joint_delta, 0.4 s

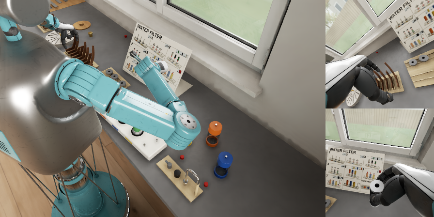R joints 26 63 -35 138 28 -69 102, 444 -222 261, 27 51 -82, 88 -47 -1, 32, tips 15 22 124, 24 68 125, 7 69 125. L joints 81 71 -89 115 51 -57 56, 492 327 233, 0 0 -100, -100 0 0, 50, tips 15 -2 124, 15 -90 125, 6 -44 74. Torso joints 383. Base. Camera -294 -667 948, 60 33 -73, 48 -88 0

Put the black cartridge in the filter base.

R500500500500500500500485t501516496i499492498m500492497 L500499500499500500500501i500500500m500500500 B458539402
